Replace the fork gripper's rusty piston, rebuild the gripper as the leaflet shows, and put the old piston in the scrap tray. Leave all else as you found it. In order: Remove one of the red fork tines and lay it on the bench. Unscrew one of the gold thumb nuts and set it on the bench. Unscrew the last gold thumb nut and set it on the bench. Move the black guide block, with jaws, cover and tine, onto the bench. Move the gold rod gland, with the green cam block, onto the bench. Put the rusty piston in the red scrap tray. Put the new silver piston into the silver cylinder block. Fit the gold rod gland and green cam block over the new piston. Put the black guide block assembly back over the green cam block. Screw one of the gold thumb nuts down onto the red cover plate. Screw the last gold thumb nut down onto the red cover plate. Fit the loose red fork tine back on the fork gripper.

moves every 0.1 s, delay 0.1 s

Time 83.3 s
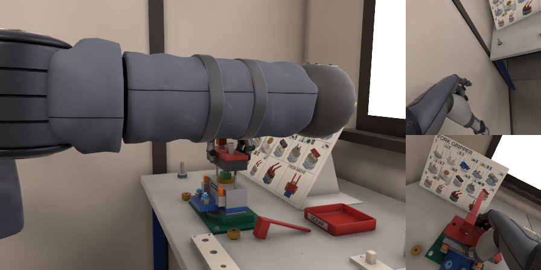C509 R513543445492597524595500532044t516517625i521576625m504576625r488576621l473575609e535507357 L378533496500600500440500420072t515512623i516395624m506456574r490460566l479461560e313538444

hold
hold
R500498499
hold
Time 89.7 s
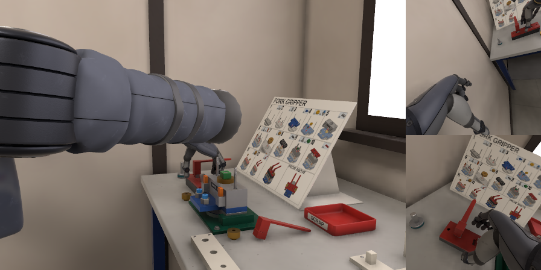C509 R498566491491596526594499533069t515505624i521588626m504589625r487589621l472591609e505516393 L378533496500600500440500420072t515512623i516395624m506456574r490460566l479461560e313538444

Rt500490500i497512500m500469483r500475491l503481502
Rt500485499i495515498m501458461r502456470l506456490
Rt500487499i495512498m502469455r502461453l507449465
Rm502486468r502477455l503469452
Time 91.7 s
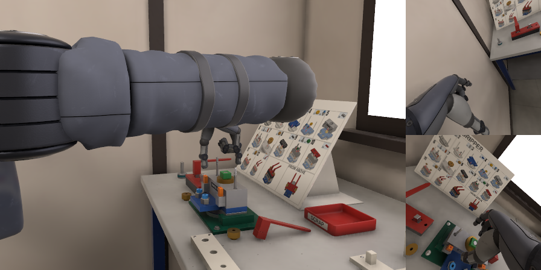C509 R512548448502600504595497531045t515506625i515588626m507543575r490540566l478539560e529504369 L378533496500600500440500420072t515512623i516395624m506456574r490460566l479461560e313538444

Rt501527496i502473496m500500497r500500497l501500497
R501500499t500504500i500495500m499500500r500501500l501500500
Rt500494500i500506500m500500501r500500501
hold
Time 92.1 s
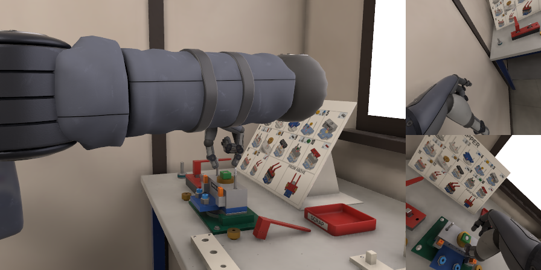C509 R513547444503600502595497530016t515525623i516568624m506543572r490540564l479540558e530504367 L378533496500600500440500420072t515512623i516395624m506456574r490460566l479461560e313538444

hold
hold
Ri500501500
hold
R500502500
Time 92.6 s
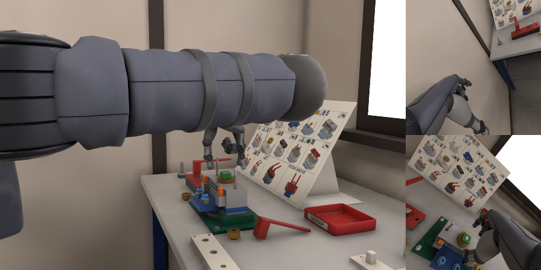C509 R513548444503600501595497530038t515511625i515583625m506544574r490540566l479539560e530504367 L378533496500600500440500420072t515512623i516395624m506456574r490460566l479461560e313538444

R500506500
R500512500
R501517500499500500500
R501517500t500505500i500495500
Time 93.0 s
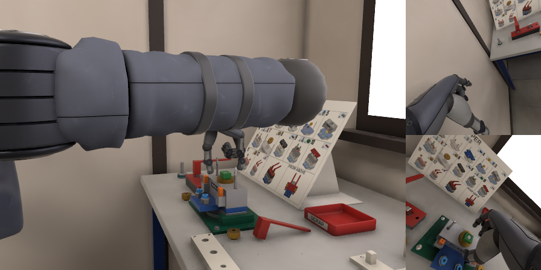C509 R513551444503600501595497530038t515510625i515583625m506544574r490540566l479539560e530506367 L378533496500600500440500420072t515512623i516395624m506456574r490460566l479461560e313538444

R501514500e500502500
R500509500i500495500e501502498
Rt500504500i500495500e500501500
Ri500495500
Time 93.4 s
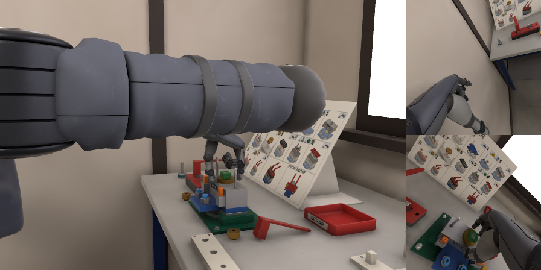C509 R513556444503600500595497530031t515515625i515578625m506544574r490540566l479539560e530508367 L378533496500600500440500420072t515512623i516395624m506456574r490460566l479461560e313538444

Rt500504500i500495500
Rt500504500i500495500
Rt500499500i500495500
R500500499t500503499i500496499
Rt501507499i501493499m500500498r500500498l500500498
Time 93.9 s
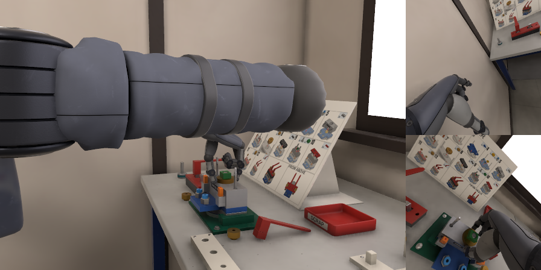C509 R513556444503600500595497530026t515517625i515572626m506544574r490540566l479539560e530508367 L378533496500600500440500420072t515512623i516395624m506456574r490460566l479461560e313538444

Rt501510498i501491498m500500497r500500497
Rt500510499i501490498m500500497l500500497
Rt500511499i501489498m500500497r500500497
R500497500t500511498i501487497m500500497r500500497l500500498
R500492500t501508499i501490498m500500497l501501498
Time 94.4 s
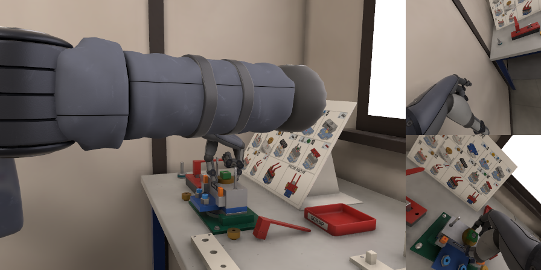C509 R513556444503600500595497530023t515520624i515572625m507544571r490540563l479540557e530508367 L378533496500600500440500420072t515512623i516395624m506456574r490460566l479461560e313538444

R500485500m500500497r500500497l501501498
R500476500m500500497l501501498
R500470498t500510498i501490498m500500497r500501497l500500498
R501469493t500512498i501488498m500500497l500500498e503475493
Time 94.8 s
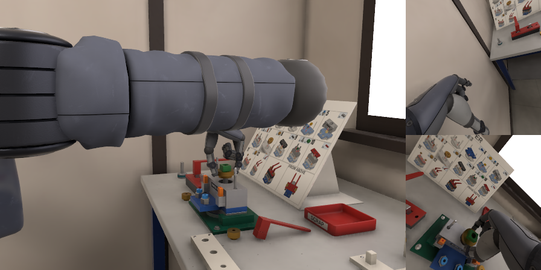C509 R513552444503600500595497530023t515519624i515571625m507544568r490540560l479540555e530505367 L378533496500600500440500420072t515512623i516395624m506456574r490460566l479461560e313538444

R503472485t501514497i502486497m500500497r500501498l500500498e505472487
R505477475500500501500t501516497i502484496m500501498e509472476
R507485467t501518496i503482495r500501499l500501499e511480470
R508492464t502520496i503480495m500501499l500501499e512492468
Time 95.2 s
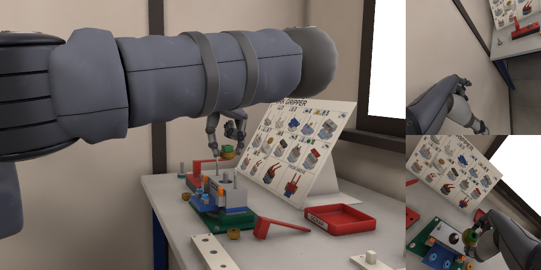C509 R514539438503600501595497531022t515520624i515571625m507544564r490541557l479541552e532494361 L378534496500600500440500420072t515512623i516395624m506456574r490460566l479461560e313538444

R507502465r499501499e512501468
R507510467499500501500r499501499e510505470
R506518470e509510472
R505524473e508514474
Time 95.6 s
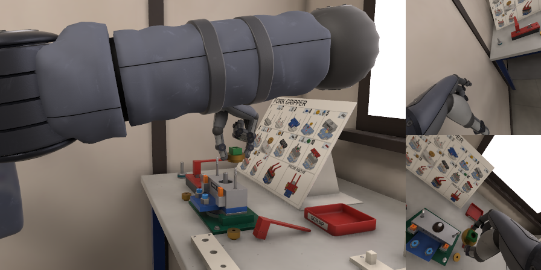C509 R518539422502600501595498530022t515520624i516570625m507545563r490542556l478542551e538493347 L378533496500600500440500420072t515512623i516395624m506456574r490460566l479461560e313538444

R505528475500500501500e506513475
R505529476
R505528476
R505528476
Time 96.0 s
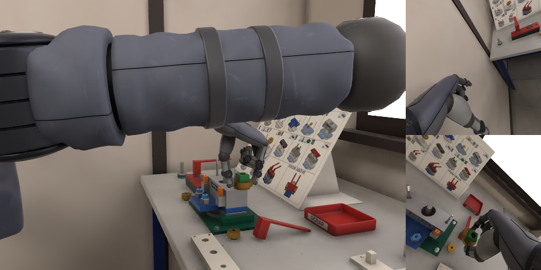C509 R520551411501600501595499530022t515520624i516570625m507545563r490542556l478542551e541499336 L378533496500600500440500420072t515512623i516395624m506456574r490460566l479461560e313538444

R504529478499500501500
R504530480
R503528484
R502522490
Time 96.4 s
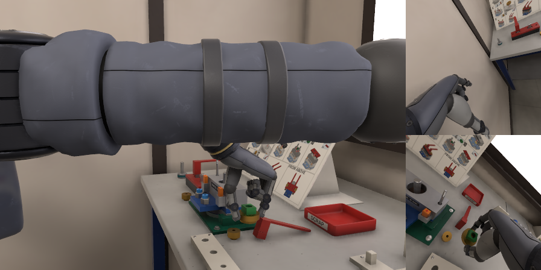C509 R522564401500600500595500531022t515520624i516570625m507545563r490542556l478542551e541506326 L378533496500600500440500420072t515512623i516395624m506456574r490460566l479461560e313538444

R501513495e500502496
R500505498
hold
hold
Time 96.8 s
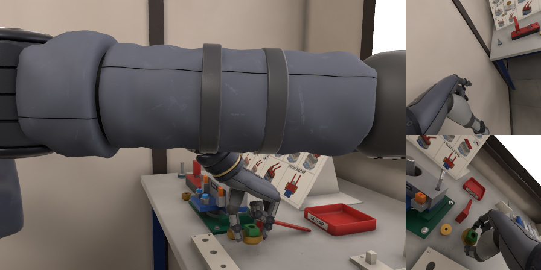C509 R523570398500600500595500531022t515520624i516570625m507545563r490542556l478542551e541508323 L378533496500600500440500420072t515512623i516395624m506456574r490460566l479461560e313538444

hold
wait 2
R500503500502500499500
R500506499504500499500
R500509499503500499500
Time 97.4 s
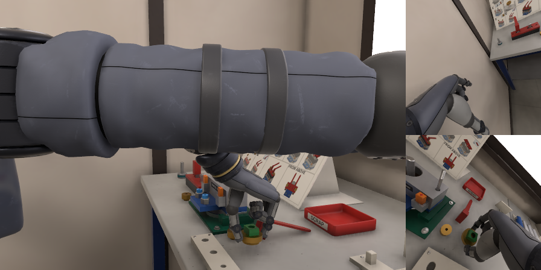C509 R523571398501600501595499530022t515520624i516570625m507545563r490542556l478542551e541508323 L378533496500600500440500420072t515512623i516395624m506456574r490460566l479461560e313538444

R501511499502500499500t501515497i501485496
R500508499t500505499i500495499
R500503500t500499500i500501500
R500500500t500498500i501502500
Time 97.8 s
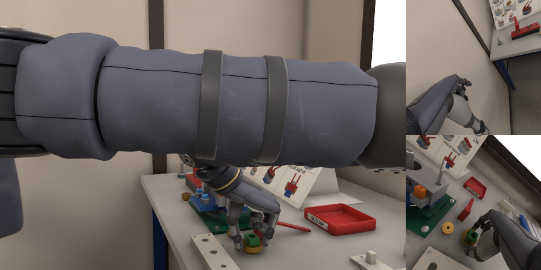C509 R523575398502600504595497531023t515520624i515570625m507545563r490542556l478542551e541510322 L378533496500600500440500420072t515512623i516395624m506456574r490460566l479461560e313538444

Rt500497500i501503500
Rt500496500i500504500
Rt500491500i500511500m500499505r500500503l500499501
Rt500493500i499509500m500499506r500499504l501498505
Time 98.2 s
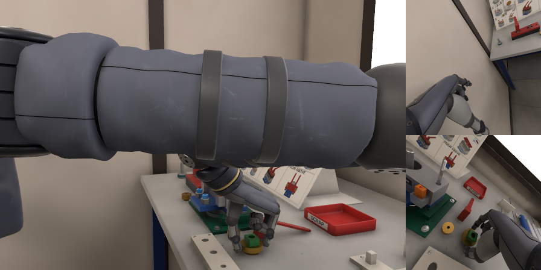C509 R523575398502600504595497531027t515517624i516574625m507545563r490542556l478542551e541510322 L378533496500600500440500420072t515512623i516395624m506456574r490460566l479461560e313538444

Rt500496500m500500507r500498507l500499504
Rm500500506l500499503
Rm500500505r500500504l500500502
R500496500m500499504r500500502
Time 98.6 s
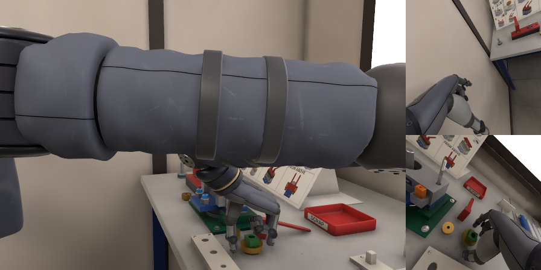C509 R523575398502600504595497531038t515510624i515583625m507544570r490540563l478540555e541510322 L378533496500600500440500420072t515512623i516395624m506456574r490460566l479461560e313538444

R500492500r500500502l501500502
R500486500r500500502
R499482501l501499503
R498479511t501506500i501494500m500500499l500499501
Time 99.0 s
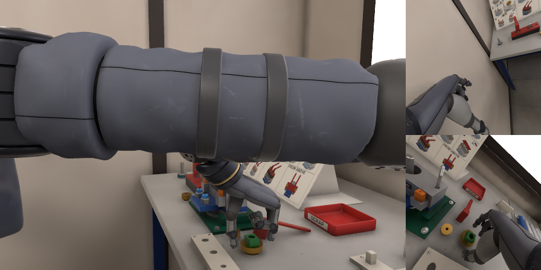C509 R523572398502600504595497531038t515510624i515583625m507543574r490540565l479540558e541509321 L378533496500600500440500420072t515512623i516395624m506456574r490460566l479461560e313538444

R496478522t500503500i500497500m500501500l500500501
R494478533499500500500t501510499i501490499r500500499e500488536
R492480539498500500500t501524496i502477496m500500497r500500497l501501498e497486543
R491480542t500502500i500497500m500500501r500499500l500500501
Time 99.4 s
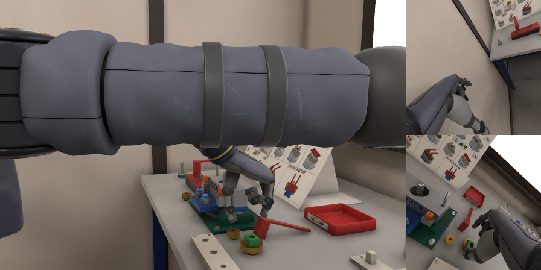C509 R521562407502600504595497531031t515515624i515578625m507544574r490540566l478539559e541505331 L378533496500600500440500420072t515512623i516395624m506456574r490460566l479461560e313538444

R491480542499500501500t500512498i501488498m500500498r500500499l500500499
R491481542499500501500t499491502i498509502m500500502r500500502l500500501
R492482542t500496501i499503501
R492486542499500500500t500495501l501500501
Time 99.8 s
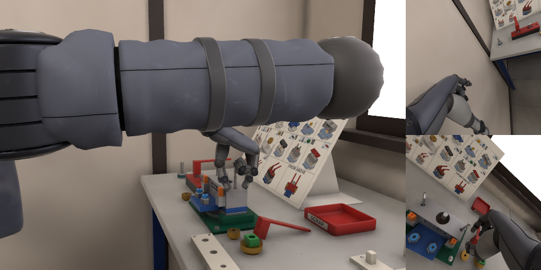C509 R517554425501600501595499530012t515527623i516565624m507544573r490540565l478539558e538501350 L378533496500600500440500420072t515512623i516395624m506456574r490460566l479461560e313538444

R492491540t500501500i500501500e484493536
R493495530500500501500t500502500i500499500
R496497518
R499498508
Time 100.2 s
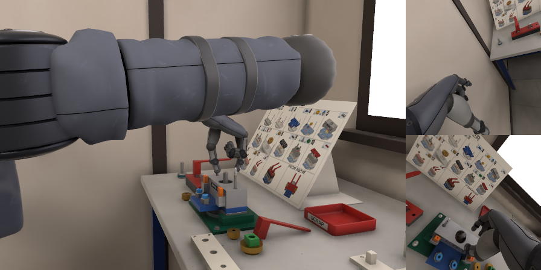C509 R514549442500600500595500530019t515523624i515571625m507544574r490540566l479539559e531498365 L378534496500600500440500420072t515512623i516395624m506456574r490460566l479461560e313538444

hold
R500500500
hold
hold
hold
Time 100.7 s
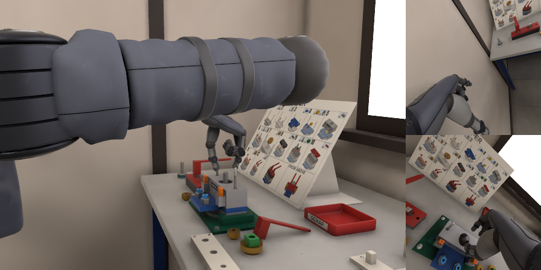C509 R513549444500600500595500530019t515523624i515570625m507544574r490540566l479539559e530498366 L378533496500600500440500420072t515512623i516395624m506456574r490460566l479461560e313538444

R500506500
R500512500t500504500i500496500
R500515499499500499500t500505500i500495500
R500514499i500495500
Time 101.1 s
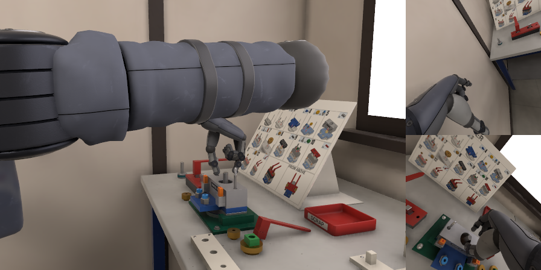C509 R513552444500600500595500530016t515525624i515569626m507544574r490540566l479539559e530500366 L378533496500600500440500420072t515512623i516395624m506456574r490460566l479461560e313538444

R500508500t500504500i500495500
R500502500t499504500i500495500
Rt499504500i500495500
Rt500504500i501494500
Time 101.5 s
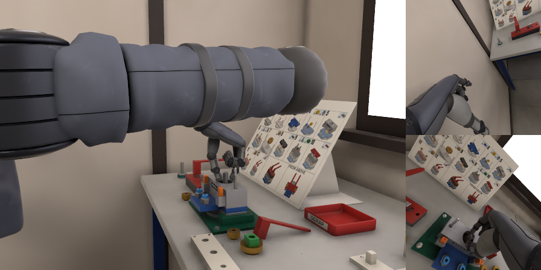C509 R513555444501600499595500530008t515530624i515563626m507544574r490540566l479539559e530502367 L378533496500600500440500420072t515512623i516395624m506456574r490460566l479461560e313538444

Rt500504500i500494500
Rt500504500i500494500
Rt500504500i500497500
Rt500504499i501494498r500500499
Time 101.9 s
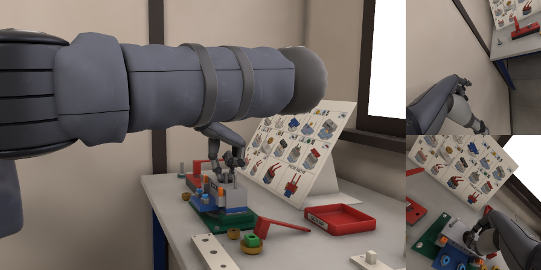C509 R513555444501600500595500530002t515534625i516558626m507544574r490540566l479539559e530502367 L378533496500600500440500420072t515512623i516395624m506456574r490460566l479461560e313538444

Rt501510496i502488495m500500497r500500497l500500498
Rt502516494i503482493
Rt502517494m500500497r500500497l501500497
R500498500t502518494m500500497r500500497
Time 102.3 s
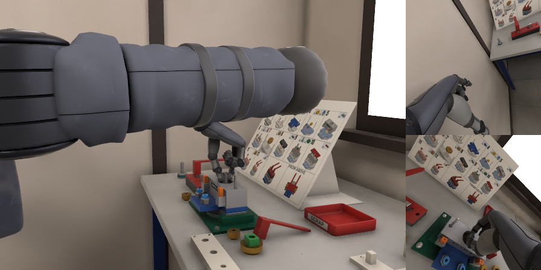C509 R513555444501600499595500530000t515534624i516556625m507544572r490540564l479539558e530502367 L378533496500600500440500420072t515512623i516395624m506456574r490460566l479461560e313538444

R500492500i503484493m500500497l501500498
R500485500m500500497r500500497l500500498
R500479499t502517494m500500497l500500498
R501476499e500486498
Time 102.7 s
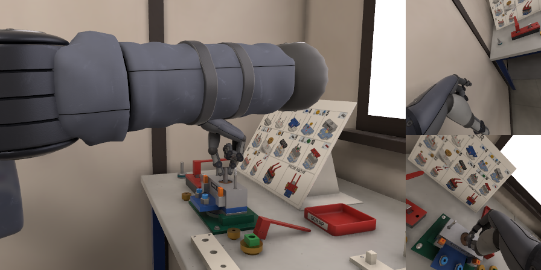C509 R513551444501600500595500530000t515535624i516556625m507544568r490540561l479540555e530500367 L378533496500600500440500420072t515512623i516395624m506456574r490460566l479461560e313538444

R505474499m500500497r500501497l500501498e501484495
R512475497e503486491
R521484495m500500497l500501498
R529495493
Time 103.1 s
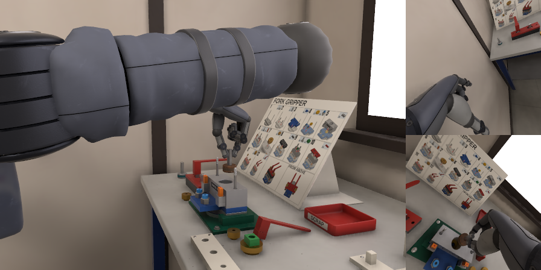C509 R517540443501600500595500531000t515535624i516556625m507544565r490541558l479540553e531494365 L378533496500600500440500420072t515512623i516395624m506456574r490460566l479461560e313538444

R533502492m500501498r500501499l500501499
R533506492
R532508492
R531510492r499501499l500501499
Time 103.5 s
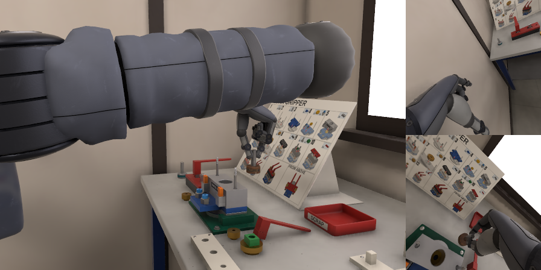C509 R529541440500600499595500531000t515535624i516556625m507545563r490541557l478541552e534495357 L378533496500600500440500420072t515512623i516395624m506456574r490460566l479461560e313538444

R531511492e506504484
R531511493e505503486
R531509493501500500500e505505485
R531510492e504505488
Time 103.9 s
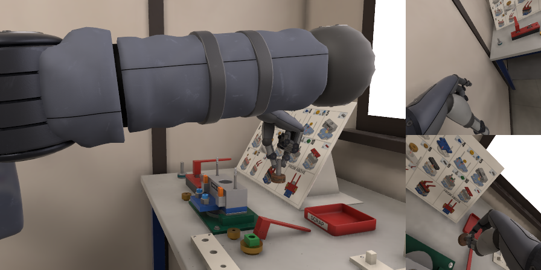C509 R543546437500600499595500531000t515535624i516555625m507545563r490542556l478542551e537498350 L378533496500600500440500420072t515512623i516395624m506456574r490460566l479461560e313538444

R531511492
R531510493
R531510493
R531510492t502515495i502487495r500501500
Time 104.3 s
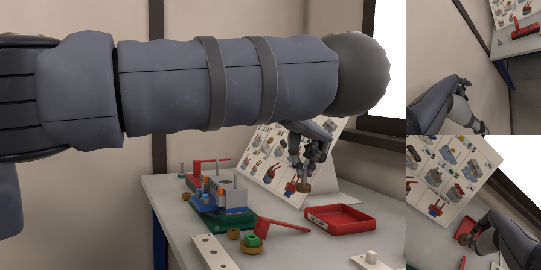C509 R557551434500600500595500531000t515535624i516555625m507545563r490542556l478542551e539500345 L378533496500600500440500420072t515512623i516395624m506456574r490460566l479461560e313538445

R530512492t501510497i501492497r500501499
R528513493t501508498i501493498r500501500
R522512495l501499500
R515511497i501491497
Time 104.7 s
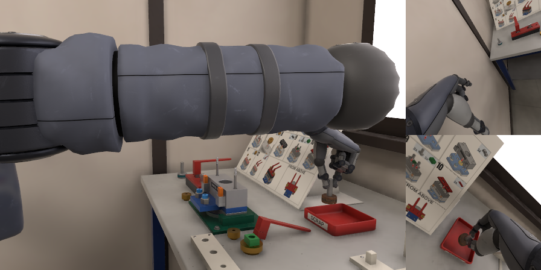C509 R572557431500600500595500530001t515535624i516557626m507545563r490543556l478542551e540504342 L378533496500600500440500420072t515512623i516395624m506456574r490460566l479461560e313538445

R507507498
hold
Rt502509497
hold
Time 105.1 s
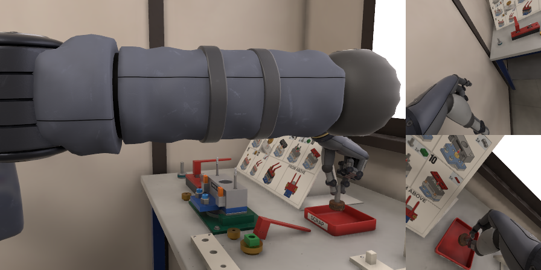C509 R574559430500600500595500531001t515534624i516556626m507545563r490543556l478541551e540505342 L378533496500600500440500420072t515512623i516395624m506456574r490460566l479461560e313538445

hold
R500507500e500499500
R500514499t500508498i501492498
R499518499501500500500
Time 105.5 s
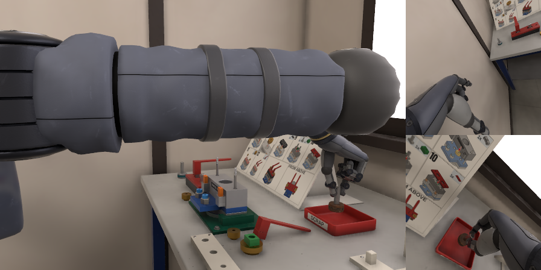C509 R574560430500600500595500531001t516535624i516556626m507545563r490543556l478541551e540505342 L378533496500600500440500420072t515512623i516395624m506456574r490460566l479461560e313538445

R499517499t500506498i501494498
R500510499t500502499i500498499
R500504499t500499500i500500499
Rt501498500i500502500
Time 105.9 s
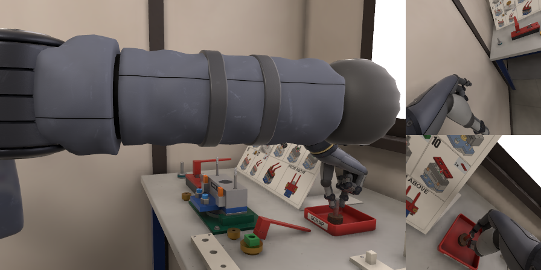C509 R574567430500600501595500531002t516534624i516557626m507545563r490543556l478541551e540508341 L378533496500600500440500420072t515512623i516395624m506456574r490460566l479461560e313538444

Rt501497500i500503500
Rt500496500i499504500
R500500500t499488500i499513500m500499505r500498503l500500503
Rt499491500m500499504r500499503l500499503
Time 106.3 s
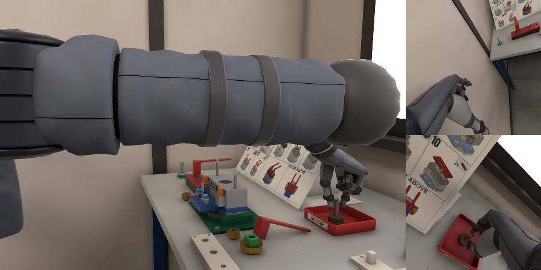C509 R574567430500600501595499531008t516530624i516560626m507545563r490543556l478541551e540508341 L378533496500600500440500420072t515512623i516395624m506456574r490460566l479461560e313538444

Rm499499508r500498507l501498506
Rr500500504l500499503
R500499500m500500503r500500504 L501500500t500499500i500501500
R500492500m500500502r500500502l500500502 L507502501t500494502i500506502m500500499r500500499l500500499
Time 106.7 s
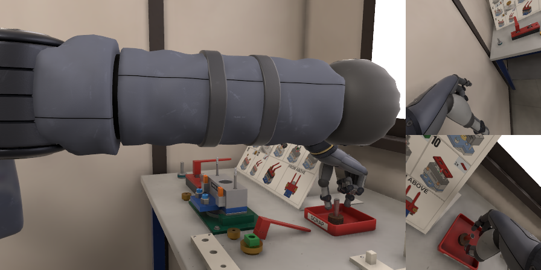C509 R574567430500600501595499531020t515522624i515572626m506543571r490541562l478540556e540508341 L378533496500600500440500420072t515512623i516395624m506456574r490460566l479461560e313538444

R500484500m500500502r500500502 L516503503500501500500t500497501i500502501m500501500r500499500l501500500
R500482500r500500502 L530505506500503500500t500496501i500503501m500501500l501500500
R500484499m500500502r500500501l500500502 L541508509500504500500t500495500i499505500m500500501l500500501
R501490500r500499501 L545510510500503500500t500495500i499504500e516485522
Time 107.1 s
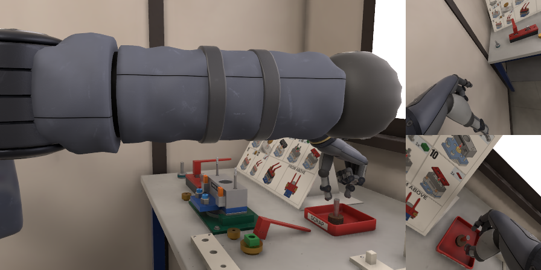C509 R574561430500600501595499531021t515522624i515572626m506543573r490541565l478540558e540506341 L387535498499600500438499422064t515508624i516400625m506457574r490460566l479461559e314534448

R501496500l501500501 L547510510500503499500t500496500i500505500e532504525
R500500500r500499501 L549509510500504498500t500495500i500503499e544517525
L550509510501504499500t500495500i500503498m500500499
L551510509501504500500t500495500
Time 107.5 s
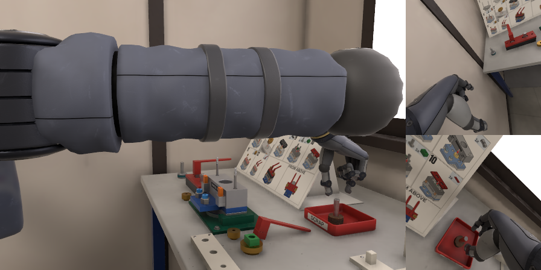C509 R574559430500600501595499531020t515522624i515572626m506543574r490540566l479540559e540505341 L408540502500600499434499425054t515501624i515409627m506456575r490459566l479461560e326533458

L551510509501504499500t500493500i500505499
L549510510501504499500t500495500i500504500
L548510511500504500500t500493500i500505500
L547511512500504499500i500504500
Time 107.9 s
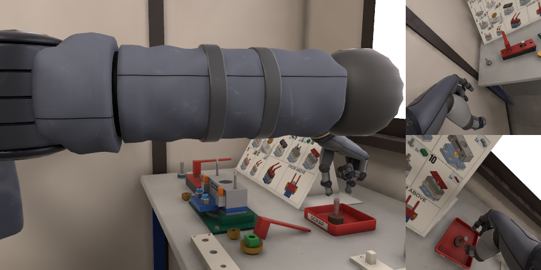C509 R574559429500600501595499531020t515522624i515572626m506543574r490540566l479540559e540505341 L427544506500600500430500429045t515495624i515413626m506456574r490459566l479461560e347538465

L546512513501504499500t500493500i500504500
L544512513501503499500t500496500i500505500
L543512514501503500500t500494500i500505500
L542513515501503500500t500497500i500505500
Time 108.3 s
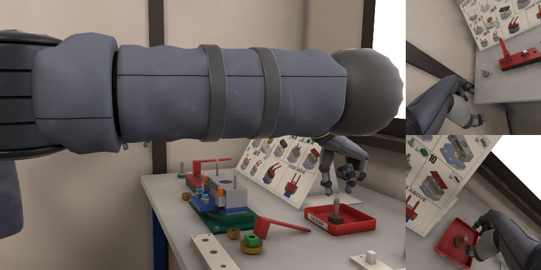C509 R574559429500600501595499531020t515522624i515572626m506543574r490540566l479540559e540505341 L449549513500600499426499433035t515488624i515419626m506457574r490459566l479461560e365539468

L541513515500503499500t500497500i500505500
L540514515500502499500t500497500i500505500
L539514516501502499500t500496500i500505500
L537514517501502499500t500496500i500504500
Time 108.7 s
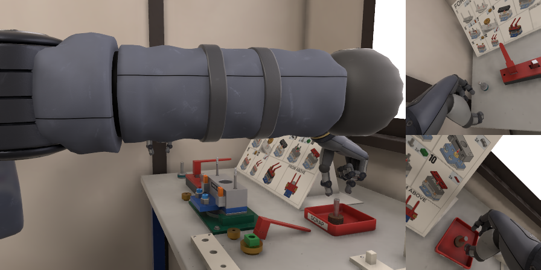C509 R574559430500600501595499531020t515522624i515572626m506543574r490540566l479540559e540505341 L467555520499600499423499436028t515484624i515425626m506457574r490459566l479461560e382537468

L535514517501502499500t500496500i500503500
L528511513t500499500i500501500
L519508509501501500500t500493499i500509499r500500499l500500499
L510504505t500498500i500501500
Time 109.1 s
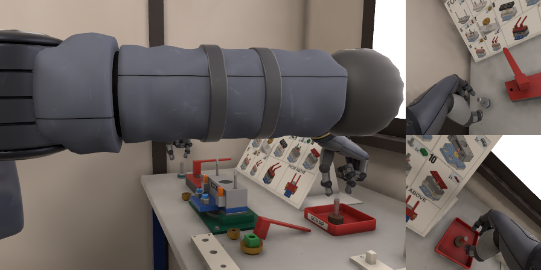C509 R574559430500600501595499531020t515522624i515572626m506543574r490540566l479540559e540505341 L480560526500600499421499438023t515480624i515428626m506457574r490459566l479461560e398531466

Lt500493499i500506499
L500500500500500499500t500501500i500496500
Lr500500501
hold
